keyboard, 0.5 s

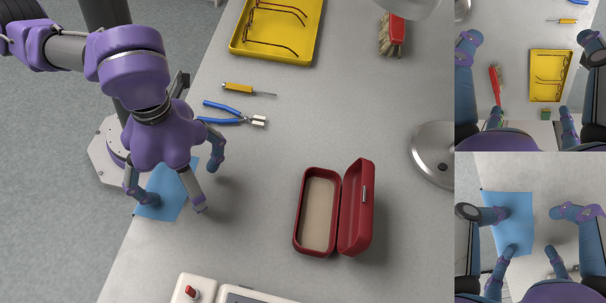R -81 596 370, 15 99 -4, 49 -11 -86, 96, tips 0 -58 179, 57 0 179, 0 57 179, -58 0 179. L 192 324 685, 0 100 0, -85 0 -53, 195, tips 0 110 179, 110 0 179, 0 -110 179, -110 0 179. Camera 622, 0 81 59, 100 0 0

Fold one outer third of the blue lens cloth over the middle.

R> d23 r4 s6 q1 z2 thumb 0 2 -1 ring 1 0 0
